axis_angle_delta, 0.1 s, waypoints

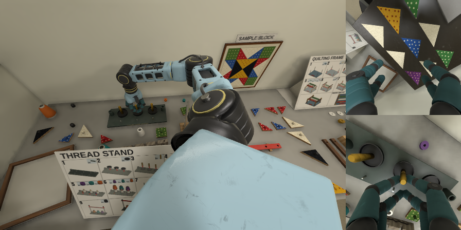R 477 -416 67, 0 0 -100, -48 -88 0, 7, tips 18 -11 130, 19 11 130, -19 4 131, -19 -5 130. L 434 315 313, 0 0 -100, 13 99 0, 80, tips 18 48 131, 19 -48 131, -19 -49 131, -19 48 131. Base. Head -64 52. Camera 87 -68 634, 27 -55 -79, -90 -44 0

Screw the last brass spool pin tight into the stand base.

right position: 0.4 0.4 0.0; rotation: 0.01 -0.02 -1.00 16.5; gripper: 0.0; thumb: 0.1 2.2 -1.2; index: -0.3 -3.6 -2.6; middle: 0.0 -3.6 -2.9; ring: 0.0 3.6 -2.8
left position: 0.0 0.0 0.0; rotation: 0.24 -0.26 0.94 0.5; gripper: 8.0; thumb: 0.0 0.0 0.0; index: 0.0 0.0 0.0; middle: 0.0 0.0 0.0; ring: 0.0 0.0 0.0
base: 0.0 0.0 0.0
head: 0.2 0.1
